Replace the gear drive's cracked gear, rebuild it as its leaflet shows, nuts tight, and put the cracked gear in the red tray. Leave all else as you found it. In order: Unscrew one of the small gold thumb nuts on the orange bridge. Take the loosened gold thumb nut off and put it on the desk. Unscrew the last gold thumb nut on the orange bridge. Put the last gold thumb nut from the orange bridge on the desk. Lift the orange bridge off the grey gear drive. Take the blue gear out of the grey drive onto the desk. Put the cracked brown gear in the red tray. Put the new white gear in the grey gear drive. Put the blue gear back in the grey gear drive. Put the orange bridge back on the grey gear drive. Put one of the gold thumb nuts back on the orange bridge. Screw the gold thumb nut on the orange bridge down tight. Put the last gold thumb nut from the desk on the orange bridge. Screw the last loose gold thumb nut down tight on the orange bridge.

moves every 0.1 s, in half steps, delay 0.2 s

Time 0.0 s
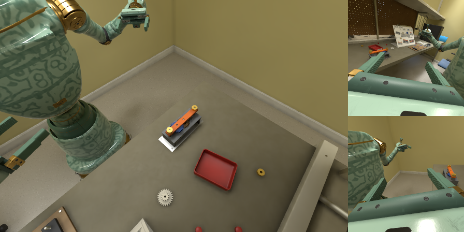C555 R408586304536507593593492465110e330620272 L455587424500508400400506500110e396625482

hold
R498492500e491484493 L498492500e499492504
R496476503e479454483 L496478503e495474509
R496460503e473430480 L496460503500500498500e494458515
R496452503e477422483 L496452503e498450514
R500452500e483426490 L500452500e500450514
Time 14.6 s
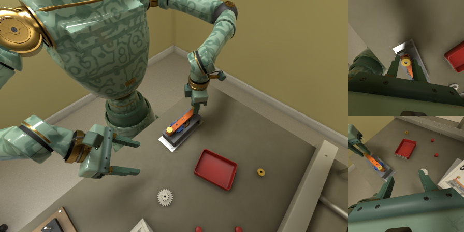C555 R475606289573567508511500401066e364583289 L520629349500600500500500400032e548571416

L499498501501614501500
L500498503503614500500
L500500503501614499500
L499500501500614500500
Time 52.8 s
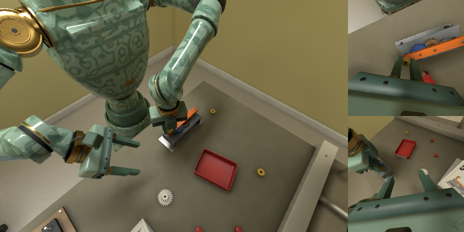C555 R475606289573567508511500401066e364583289 L496628323500600500597500524021e526549385

L501500501500410500500
L501498501497388500500
L501498501497384500500
L501498501497384500500
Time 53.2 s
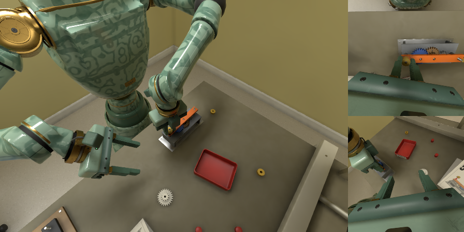C555 R475606289573567508511500401066e364583289 L496628323500600500571500571021e526551385

L500498500497384500500
L500498500497384500500
L500498500497386500500
L500498500497386500500
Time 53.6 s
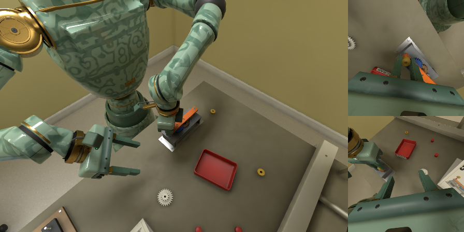C555 R475605289573567508511500401066e364583289 L496628323500600500493500600021e527554385

L500498500497384500500
L500498500496384499500
L500498500496386499500
L500498500496386499500e506524505
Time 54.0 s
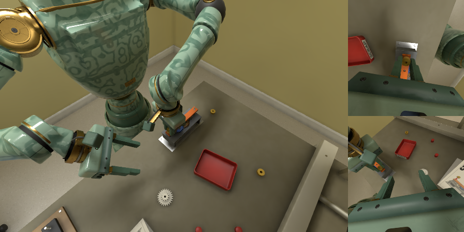C555 R475605289573567508511500401066e364583289 L496628323500600501421499561021e527556386

L500498500497386500500
L500498500497384500500
L499498499497384500500
L500498497497386500500
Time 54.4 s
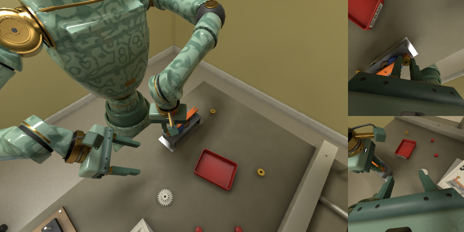C555 R475605289573567508511500401066e364583289 L496628323500600500402500482021e528561387

L500498497497386500500
L500498497496384499500
L500496497496384499500
L500496497497386500500
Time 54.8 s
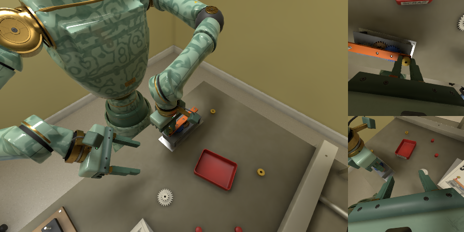C555 R475605289573567508511500401066e364583289 L496628323500600501449501414021e528565387

L500496497496386502500
L500496497496386502500
L500496497496386502500e496532504
L500496497497386500500
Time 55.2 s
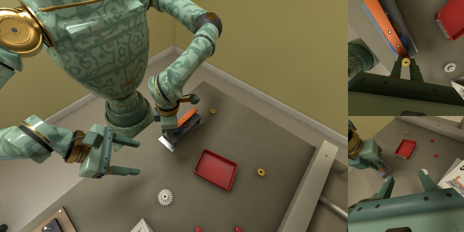C555 R475605289573567508511500401066e364583289 L496628323500600501530501405021e528570388

L500496497497392500500
L500496497497432500500
L500496497497474500500
hold
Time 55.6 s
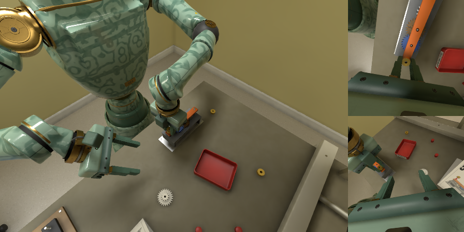C555 R475605289573567508511500401066e364583289 L496628324500600501585501447021e527575388

hold
L500496497497502500515
L500496497497502500511
hold
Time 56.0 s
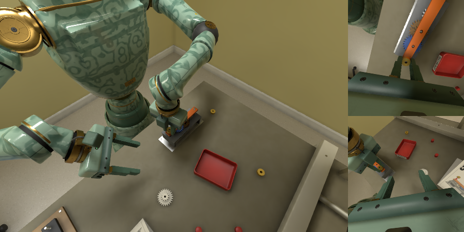C555 R475605289573567508511500401066e364583289 L496628323500600500586500450033e527575388

hold
L499500501499508499500
L499500501501548499500
L499498501501590499500
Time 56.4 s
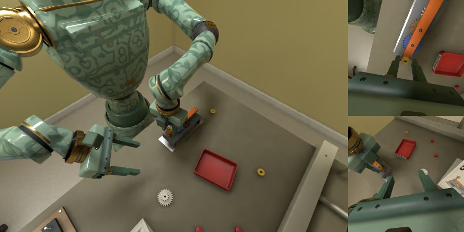C555 R475606289573567508511500401066e364583289 L496628323500600500586500449032e527575388

L499498501501610499500
L500500503503614500500
L500500503503616500500
L500498500501616499500
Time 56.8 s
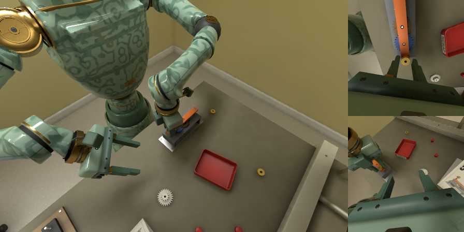C555 R475606289573567508511500401066e364583289 L496628323500600500528500404032e528570388

L500498500501614499500e501482496
L499498501503614500500
L500500503501614501500
L500498503501614501500
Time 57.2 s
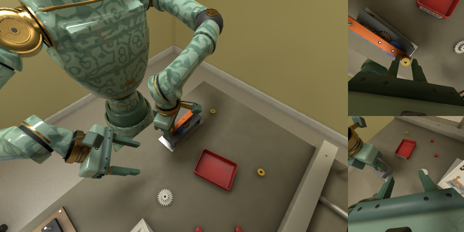C555 R475606289573567508511500401066e364583289 L496628323500600500446500416032e528565387

L501498501501614499500
L500498500501616499500
L500500500503616500500
L500500500501614501500
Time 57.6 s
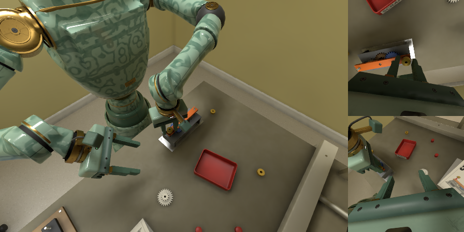C555 R475605289573567508511500401066e364583289 L496628323500600500401500484032e528560387

L500500503500614500500
L500498503501614499500
L500498503503614500500e497490497
L500498500503614500500
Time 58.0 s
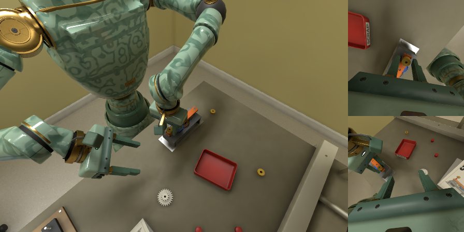C555 R475606289573567508511500401066e364583289 L496628323500600499416500555032e528557386

L500500500501616501500
L499498501501616501500
L499498501501614499500
L500498500501614499500
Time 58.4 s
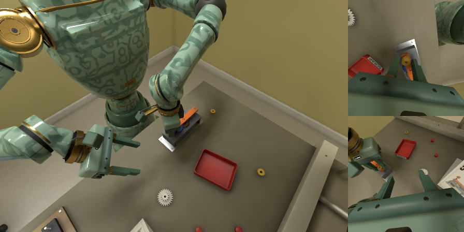C555 R475606289573567508511500401066e364583289 L496628323500600500497500600032e527553386

L500500503503614500500
L501498501503614500500
L500500500503616500500
L499500501501608501500
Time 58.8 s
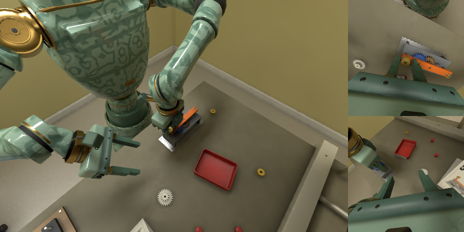C555 R475606289573567508511500401066e364583289 L496628323500600500572500569032e526550385

L499498501500568500500
L501498501500524500485
hold
hold
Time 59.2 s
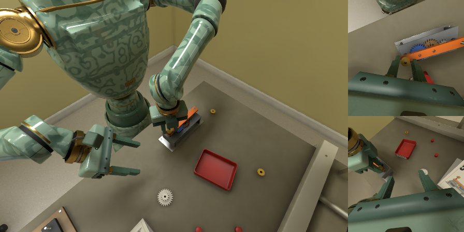C555 R475605289573567508511500401066e364583289 L495628323500600500597500524021e526549385

hold
L501500501500492500495
L501500501499452499500
L501500501499410499500e503512500
L501500501499388499500
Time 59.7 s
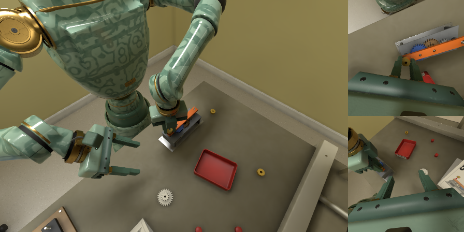C555 R475605289573567508511500401066e364583289 L495628323499600500597501526021e526549385

L503500500497384500500
L503498500497384500500
L503498500497386500500
L501498501497384500500
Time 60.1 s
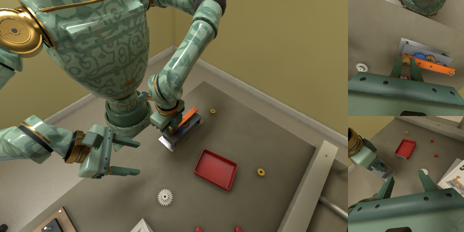C555 R475605289573567508511500401066e364583289 L495628323500600500545500589021e526552385

L501498501497384500500
L503498503497384500500
L503498503497384500500e506520503
L503498503497384500500
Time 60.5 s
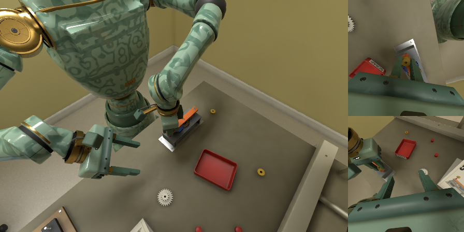C555 R475606289573567508511500401066e364583289 L495628323500600500463500593021e527554386

L501498501497384500500
L501498501499384499500
L501498501499384499500
L500498503497384500500
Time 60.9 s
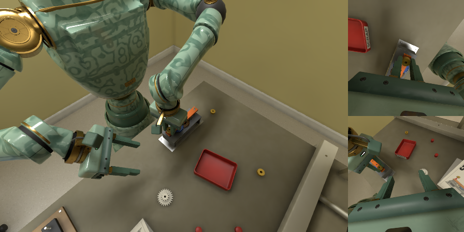C555 R475606289573567508511500401066e364583289 L496628323500600500406500534021e528558386

L500498503497386500500
L500498503497386500500
L500498503499384501500e500526500
L499498501499384501500
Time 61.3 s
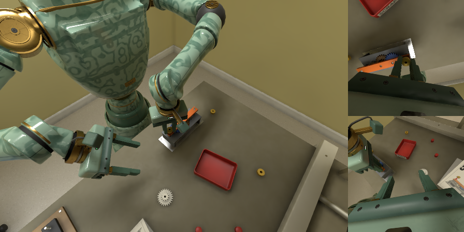C555 R475606289573567508511500401066e364583289 L496628323500600500412500452021e529562387

L499496501499386501500
L499496501497386500500
L497496500497384500500
L499496499496384502500
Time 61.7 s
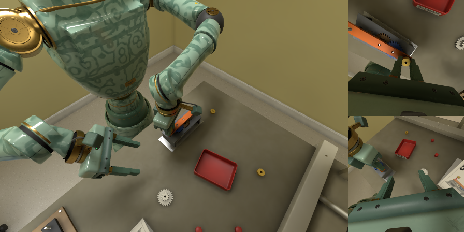C555 R475606289573567508511500401066e364583289 L496628323500600500478500402021e529567388

L499496499496386502500
L499496499496386502500e496534504
L499496499496394502500
L499496499497432500500
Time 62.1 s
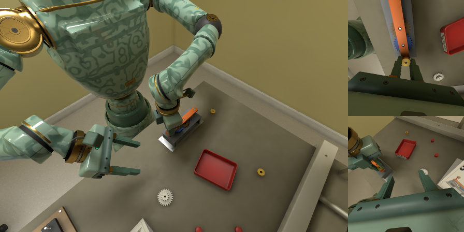C555 R475605289573567508511500401066e364583289 L496628324500600500559500419021e528572388

L499496499497474500500
hold
hold
L499496499500502500514
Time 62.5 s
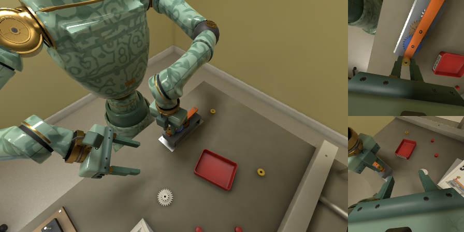C555 R475605289573567508511500401066e364583289 L496628324500600500586500449021e527575388

L499496499500502500511
hold
hold
L500500500497508500500
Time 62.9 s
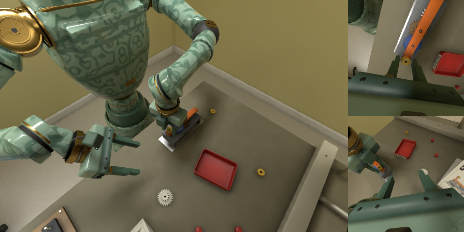C555 R475606289573567508511500401066e364583289 L496628323500600500586500449032e527575388

L500500500500546500500
L499500501501590499500
L499498501501612499500
L501498501501614499500
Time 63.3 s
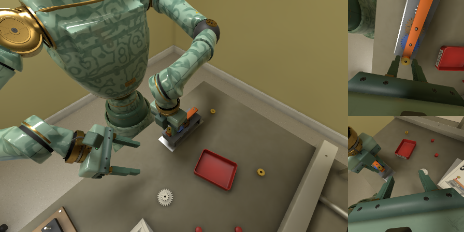C555 R475606289573567508511500401066e364583289 L496628323500600500564500424032e528572388

L500500503503614500500
L500500503503614500500
L499498501501614499500
L499498501501614499500
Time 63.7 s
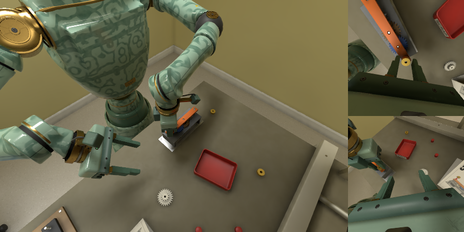C555 R475606289573567508511500401066e364583289 L496628323500600500486500401032e529566388

L500500503503616500500e500484497
L501498501503616500500
L500498500501614501500
L499498501500614500500
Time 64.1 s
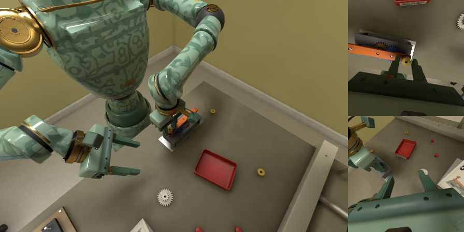C555 R475606289573567508511500401066e364583289 L496628324500600500423500437032e529563387

L500500503501614499500
L501498501501614499500
L500498500503614500500
L499500501503616500500
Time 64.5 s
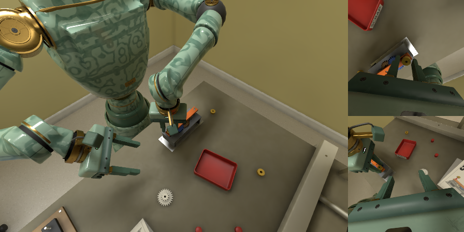C555 R475605289573567508511500401066e364583289 L496628323500600500403500526032e528557386

L500500503503616500500
L501498501501614501500
L500498500501614501500e499494499
L500498500501614499500
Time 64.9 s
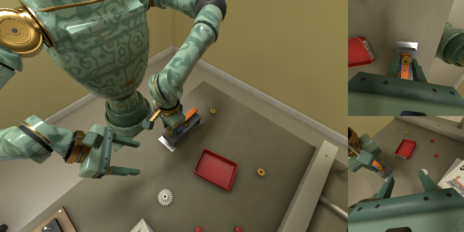C555 R475606289573567508511500401066e364583289 L496628324500600500455500590032e527553386

L499500501501614499500
L500500503503616500500
L500500503503616500500
L500498500501614501500
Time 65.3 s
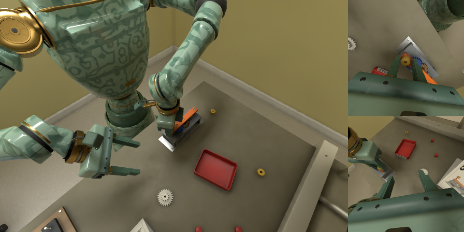C555 R475606289573567508511500401066e364583289 L496628323500600500527500596032e527552386

L499498501501614501500
L500498503501608499500
L501498501501568499500
L500500500500524500485
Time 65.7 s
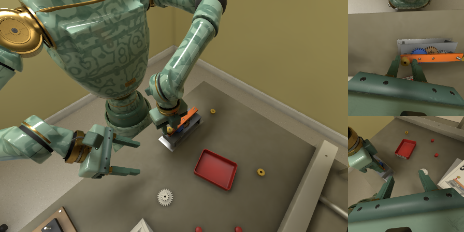C555 R475606289573567508511500401066e364583289 L496628324500600499594500535032e526549385

L500500500500504500500
hold
hold
L503500503500490500495
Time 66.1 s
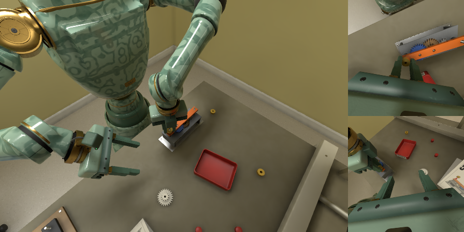C555 R475605289573567508511500401066e364583289 L495628323500600500597500524021e526549385

L503500503500452500500
L503500503499410499500
L504500501499388499500
L504498501499382499500e506518503
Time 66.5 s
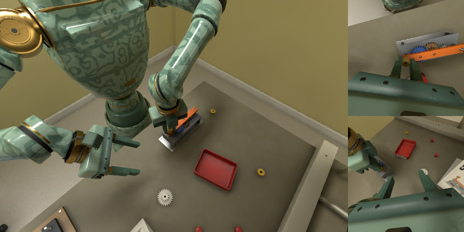C555 R475606289573567508511500401066e364583289 L495628323500600500584500553021e526549385

L504498501497382500500
L506498503497382500500
L506498503497382500500
L504498504499382499500
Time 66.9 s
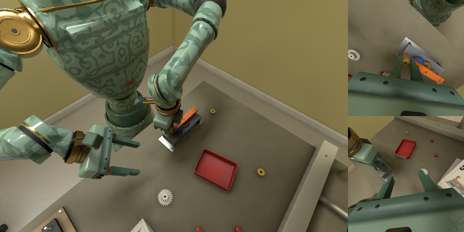C555 R475606289573567508511500401066e364583289 L495628323500600500516500599021e527553386

L504498504499382499500
L504498504497382500500
L504498504497382500500
L503498506499382499500
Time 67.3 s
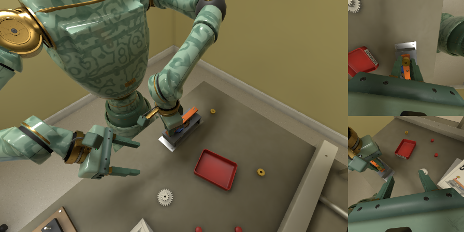C555 R475606289573567508511500401066e364583289 L495628323500600500445500584021e527554386

L503498506500382500500
L503498506500382500500
L503498506499382499500
L502498507499382499500
